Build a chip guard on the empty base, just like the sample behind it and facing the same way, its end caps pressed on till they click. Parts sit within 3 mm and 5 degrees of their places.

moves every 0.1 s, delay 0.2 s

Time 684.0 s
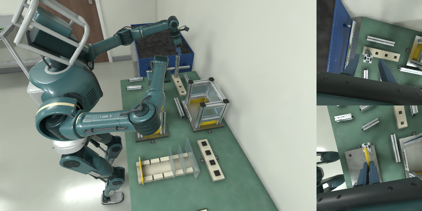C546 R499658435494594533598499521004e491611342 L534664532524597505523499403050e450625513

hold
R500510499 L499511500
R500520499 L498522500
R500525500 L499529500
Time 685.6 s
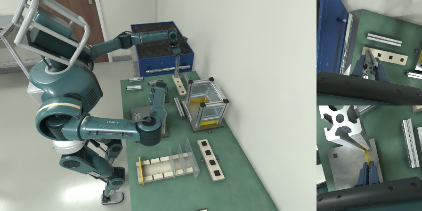C546 R500695435493594534598499521004e494628343 L534681532524597505523499403025e448632516

R500511499
R500506499
hold
hold
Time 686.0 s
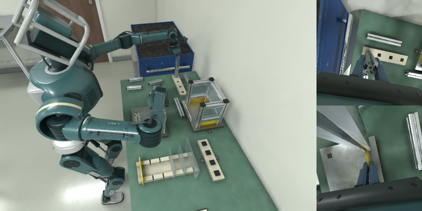C546 R500701435494594534598499521004e494632344 L534681532524597504523499403025e448632516

R500500500
hold
hold
hold
R500500500500500500519
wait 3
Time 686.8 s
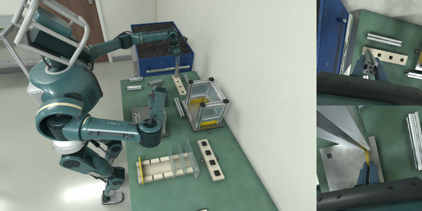C546 R500701435494594534598499521008e494632344 L534681532524597505523499403025e448632516

hold
hold
R500495499 L500495499
R500484499 L499483499
R499471495500500500507 L495474494500503499500
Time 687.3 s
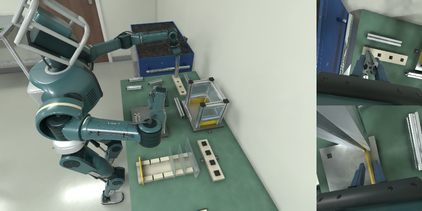C546 R500701435494594534598499521023e494632344 L534681532524597505523499403025e448632516

R497461486499500500500 L486477481500509499500
R495457477498500500508 L478485470500514500500
R493460469498500499500 L474492464499517501500
R491464463497500499500 L472497462499518501500
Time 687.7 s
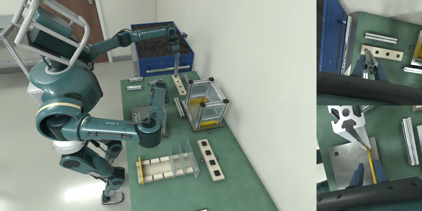C546 R499690432494594533598499521030e493626340 L531672528525597503517499401025e445630519

R490468459497500500500 L472498461500518500500e482502514
R490471457497500500500 L472498461500518500500e482500512
R489476455496500500500 L472499462500518501500
R489480453496500500500 L472500462500519501500
